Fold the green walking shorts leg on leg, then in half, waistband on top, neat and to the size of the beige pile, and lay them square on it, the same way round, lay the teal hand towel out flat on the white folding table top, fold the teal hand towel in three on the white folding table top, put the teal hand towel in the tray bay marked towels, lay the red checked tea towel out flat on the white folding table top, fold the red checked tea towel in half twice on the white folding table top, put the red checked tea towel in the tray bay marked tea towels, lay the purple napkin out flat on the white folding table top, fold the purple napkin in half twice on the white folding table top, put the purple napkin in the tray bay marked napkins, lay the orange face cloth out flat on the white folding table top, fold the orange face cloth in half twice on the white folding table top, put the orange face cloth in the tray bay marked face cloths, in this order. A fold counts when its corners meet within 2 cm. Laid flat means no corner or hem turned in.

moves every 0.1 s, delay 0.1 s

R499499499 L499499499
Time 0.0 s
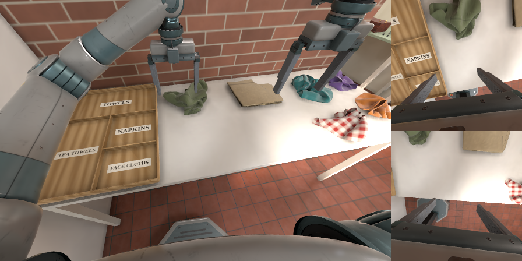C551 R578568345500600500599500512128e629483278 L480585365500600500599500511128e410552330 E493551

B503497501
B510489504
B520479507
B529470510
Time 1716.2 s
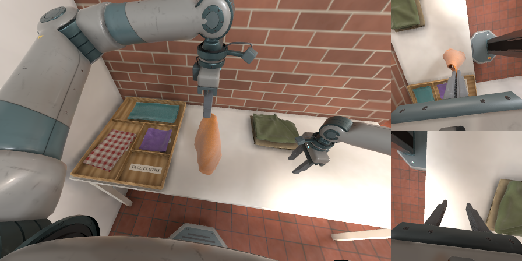C551 R613658325500600500514500599060e658559260 L507586336500600500483500401003e424531345 E508550

hold
hold
L497499498
hold
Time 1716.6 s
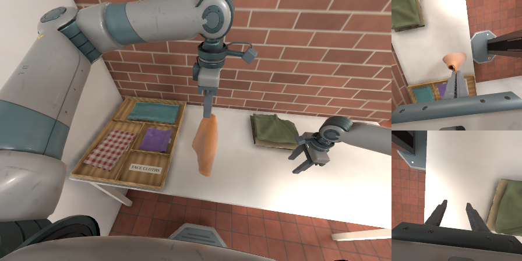C551 R613658325500600500514500599060e658559260 L507586336500600500483500401003e423531345 E508550

hold
hold
hold
hold
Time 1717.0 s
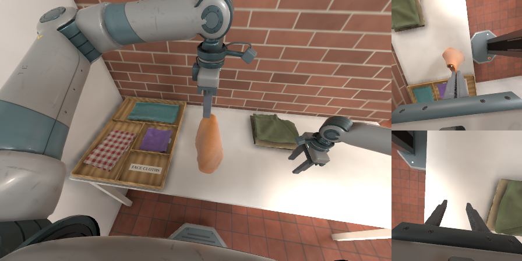C551 R613658325500600500514500599060e658559260 L507586336500600500483500401003e423531345 E508550

hold
hold
hold
hold
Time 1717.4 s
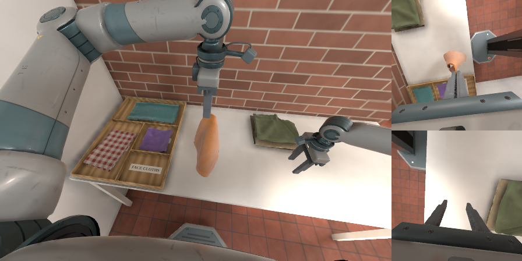C551 R613658325500600500514500599060e658559260 L507586336500600500483500401003e423531345 E508550

hold
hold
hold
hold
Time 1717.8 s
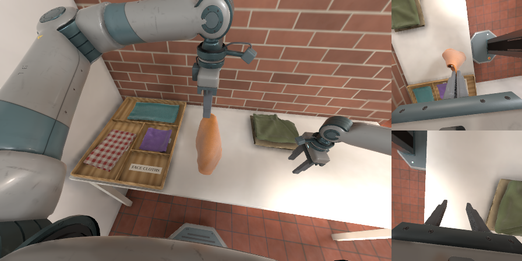C551 R613658325500600500514500599060e658559260 L507586336500600500483500401003e423531345 E508550

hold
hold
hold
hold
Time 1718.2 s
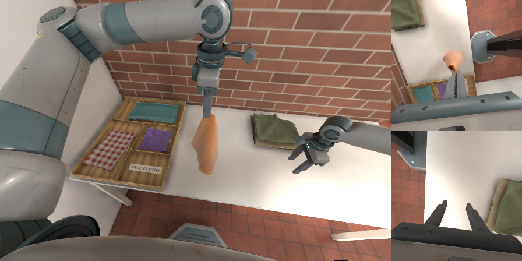C551 R613658325500600500514500599060e658559260 L507586336500600500483500401003e423531345 E508550

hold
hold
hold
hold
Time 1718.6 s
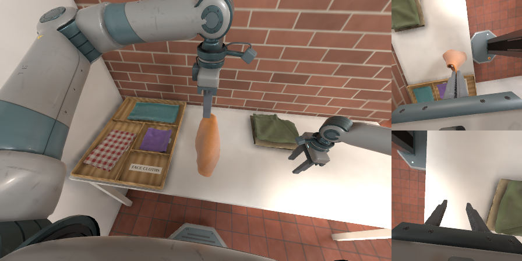C551 R613658325500600500514500599060e658559260 L507586336500600500483500401003e423531345 E508550

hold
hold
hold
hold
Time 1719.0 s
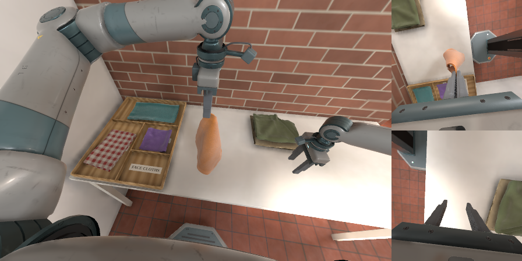C551 R613658325500600500514500599060e658559260 L507586336500600500483500401003e423531345 E508550

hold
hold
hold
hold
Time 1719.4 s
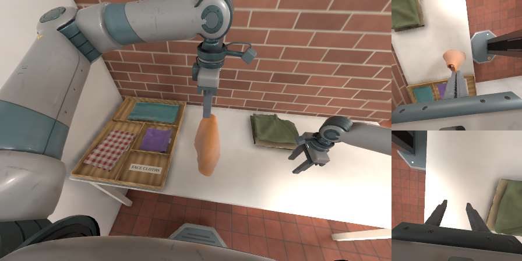C551 R613658325500600500514500599060e658559260 L507586336500600500483500401003e423531345 E508550

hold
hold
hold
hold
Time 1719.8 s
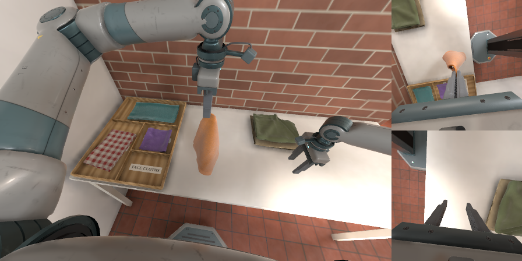C551 R613658325500600500514500599060e658559260 L507586336500600500483500401003e423531345 E508550

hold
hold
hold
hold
